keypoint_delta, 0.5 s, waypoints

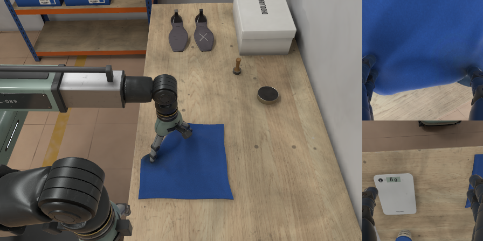R -133 572 158, 0 100 0, 1 0 100, 126, tips 0 -75 146, 12 74 147, -12 74 147. L -56 811 542, 0 100 0, -71 0 -70, 126, tips 0 75 145, 12 -74 146, -12 -74 147. Camera 829, -2 79 62, 100 3 0

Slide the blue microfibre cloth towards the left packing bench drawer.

R500500500501500500501500500 L500504529499499499499500499t500498501i500500500m500500500
